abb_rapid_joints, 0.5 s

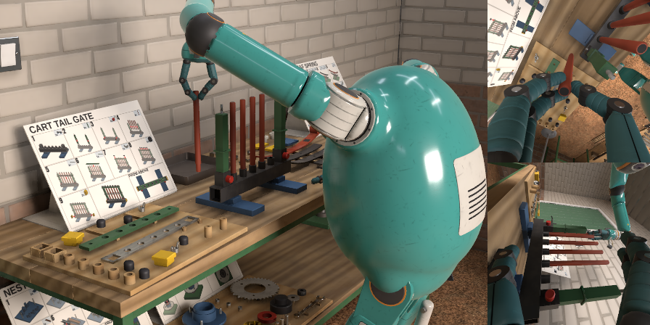R joints 70 81 -124 117 45 70 -10, 287 -174 961, 23 95 21, -23 -15 96, 126, tips 0 -75 146, 12 74 147, -12 74 147. L joints 124 58 -88 84 -64 96 -95, 484 158 1179, 4 3 -100, -84 -54 -5, 2, tips 0 9 144, 12 -12 146, -12 -7 145. Torso joints 481. Base. Camera -721 1568 1523, 58 -77 -28, -80 -60 -1
T_ROB_R: MoveAbsJ [69.6,80.9,-124.1,116.7,45.0,70.2,-10.5], vmax, fine, tool0;
T_ROB_R: g_MoveTo 126.1;
T_ROB_R: Set_thumb [0.0,-75.0,145.6];
T_ROB_R: Set_index [11.5,73.7,146.7];
T_ROB_R: Set_middle [-11.5,73.7,146.7];
T_ROB_L: MoveAbsJ [123.9,57.6,-88.4,84.3,-63.7,96.5,-94.9], vmax, fine, tool0;
T_ROB_L: g_MoveTo 1.6;
T_ROB_L: Set_thumb [0.0,9.4,144.0];
T_ROB_L: Set_index [11.5,-11.7,146.1];
T_ROB_L: Set_middle [-11.5,-6.8,145.5];
Set_torso [480.6];
Set_base [0.0,0.0,0.0];

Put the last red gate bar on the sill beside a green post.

T_ROB_R: MoveAbsJ [69.3,80.5,-124.1,116.4,45.1,70.3,-10.4], vmax, fine, tool0;
T_ROB_R: Set_thumb [0.0,-74.9,145.6];
T_ROB_R: Set_index [11.5,73.6,146.8];
T_ROB_R: Set_middle [-11.5,73.6,146.8];
T_ROB_L: MoveAbsJ [126.1,42.7,-87.2,75.9,-62.1,95.6,-89.9], vmax, fine, tool0;
T_ROB_L: g_MoveTo 0.0;
T_ROB_L: Set_thumb [0.0,-8.0,134.4];
T_ROB_L: Set_index [11.5,6.2,137.2];
T_ROB_L: Set_middle [-11.5,2.0,141.3];
Set_torso [482.0];
